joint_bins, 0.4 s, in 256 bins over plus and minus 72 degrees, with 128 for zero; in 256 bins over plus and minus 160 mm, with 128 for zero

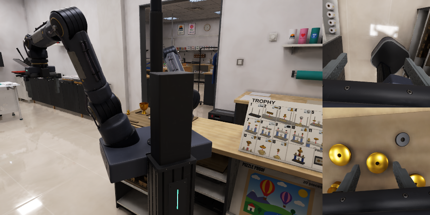R joints -8 51 -47 88 19 36 23, 514 -416 911, 9 -15 -98, -85 -52 0, 63. L joints 10 -11 -17 100 -21 81 4, 278 440 1184, 0 0 -100, 50 -86 0, 110. Torso joints 590. Base. Camera -768 320 1361, 88 -40 -27, -42 -91 0

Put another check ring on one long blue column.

128 128 128 128 128 128 128 145 128 128 128 128 128 128 128 255 128 128 128 128
